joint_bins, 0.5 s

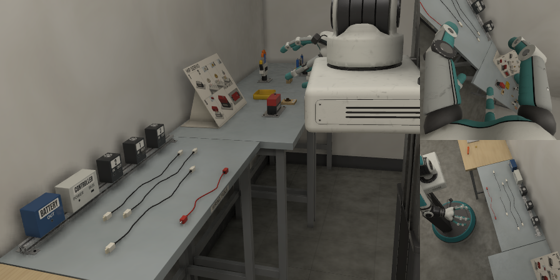R joints 99 22 141 91 62 -84, 221 -395 361, 85 -30 -44, -23 -95 20, 130, tips 0 -90 147, 61 -20 152, 38 52 152, -38 52 152, -61 -20 152. Torso joints 888. Base. Camera 111 969 610, 27 -90 -33, -96 -26 -7

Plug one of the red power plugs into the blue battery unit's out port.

128 128 128 128 128 128 129 128 128 128 112 133 124 118 114 124 147 101 121 144 133 124 128 128 128 128
